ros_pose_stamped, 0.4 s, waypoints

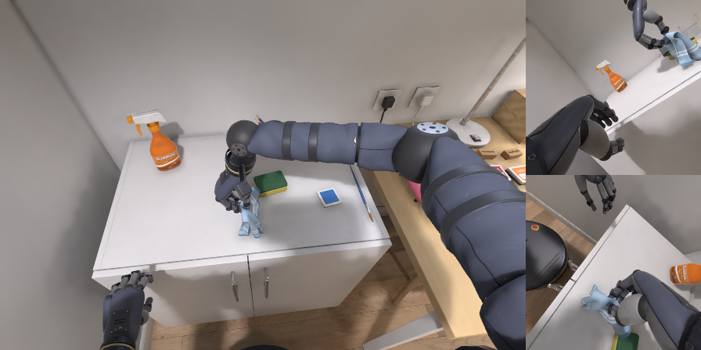R 498 -4 864, -2 -42 -91, 4 91 -42, 0, tips 16 44 122, 21 58 125, 4 56 124, -12 52 121, -28 54 110. L 336 236 796, 56 3 -83, -83 -4 -56, 31, tips 15 -24 124, 21 -70 125, 4 -70 125, -13 -70 121, -28 -72 109. Camera 126 -9 1443, 63 -7 -77, -11 -99 0
right_pose: {position: {x: 0.4984, y: -0.0037, z: 0.8640}, orientation: {x: -0.024, y: -0.976, z: 0.216, w: 0.006}}
right_gripper: {position: 0.0000}
right_thumb: {thumb_x: 0.0160, thumb_y: 0.0439, thumb_z: 0.1221}
right_index: {index_x: 0.0208, index_y: 0.0579, index_z: 0.1255}
right_middle: {middle_x: 0.0040, middle_y: 0.0563, middle_z: 0.1243}
right_ring: {ring_x: -0.0122, ring_y: 0.0520, ring_z: 0.1215}
right_little: {little_x: -0.0280, little_y: 0.0544, little_z: 0.1095}
left_pose: {position: {x: 0.3356, y: 0.2363, z: 0.7956}, orientation: {x: -0.694, y: 0.659, z: -0.200, w: 0.213}}
left_gripper: {position: 0.0306}
left_thumb: {thumb_x: 0.0148, thumb_y: -0.0243, thumb_z: 0.1240}
left_index: {index_x: 0.0210, index_y: -0.0696, index_z: 0.1253}
left_middle: {middle_x: 0.0036, middle_y: -0.0701, middle_z: 0.1253}
left_ring: {ring_x: -0.0126, ring_y: -0.0703, ring_z: 0.1215}
left_little: {little_x: -0.0278, little_y: -0.0723, little_z: 0.1095}

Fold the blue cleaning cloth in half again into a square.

right_pose: {position: {x: 0.5004, y: 0.0386, z: 0.8448}, orientation: {x: -0.024, y: -0.974, z: 0.225, w: 0.008}}
right_gripper: {position: 0.0005}
right_thumb: {thumb_x: 0.0171, thumb_y: 0.0545, thumb_z: 0.1176}
right_index: {index_x: 0.0202, index_y: 0.0470, index_z: 0.1215}
right_middle: {middle_x: 0.0043, middle_y: 0.0528, middle_z: 0.1227}
right_little: {little_x: -0.0279, little_y: 0.0543, little_z: 0.1095}
left_pose: {position: {x: 0.3355, y: 0.2364, z: 0.7955}, orientation: {x: -0.693, y: 0.659, z: -0.200, w: 0.213}}
left_thumb: {thumb_x: 0.0149, thumb_y: -0.0240, thumb_z: 0.1240}
left_middle: {middle_x: 0.0037, middle_y: -0.0702, middle_z: 0.1252}
left_ring: {ring_x: -0.0126, ring_y: -0.0704, ring_z: 0.1214}
left_little: {little_x: -0.0279, little_y: -0.0725, little_z: 0.1095}
